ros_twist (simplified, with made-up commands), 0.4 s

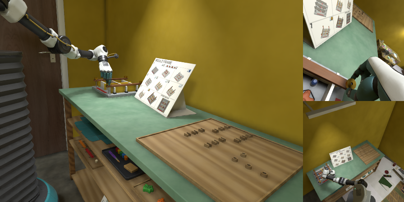R 524 -378 874, 0 0 -100, -70 -71 0, 10, tips 15 29 124, 15 64 126, 6 45 63, -10 42 56, -22 42 50. Base. Camera -637 -1013 1126, 93 27 -27, 29 -96 5

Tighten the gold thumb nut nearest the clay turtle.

twist: {linear: {x: 0.000, y: 0.000, z: 0.000}, angular: {x: 0.00, y: 0.00, z: -0.18}}
gripper: {position: 0.000}
thumb: {thumb_x: 0.000, thumb_y: 0.000, thumb_z: 0.000}
index: {index_x: 0.000, index_y: 0.000, index_z: 0.000}
middle: {middle_x: 0.000, middle_y: 0.000, middle_z: 0.000}
ring: {ring_x: 0.000, ring_y: 0.000, ring_z: 0.000}
little: {little_x: 0.000, little_y: 0.000, little_z: 0.000}
cmd_vel: {linear: {x: 0.000, y: 0.000}, angular: {z: 0.000}}
